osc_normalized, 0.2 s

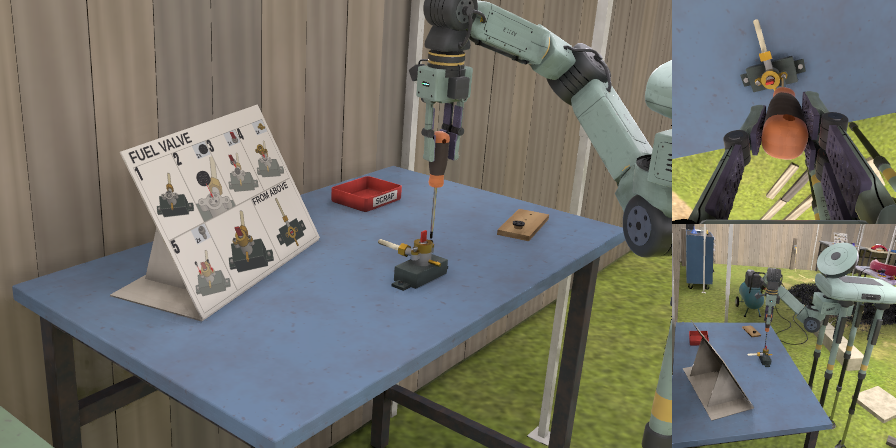R 560 221 244, 0 0 -100, -12 -99 0, 32. Base. Camera -384 1311 631, 70 -63 -35, -66 -75 3

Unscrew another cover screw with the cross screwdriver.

[-0.001, -0.001, -0.007, -0.001, 0.000, -0.184, 1.00, 0.000, 0.000, 0.000]
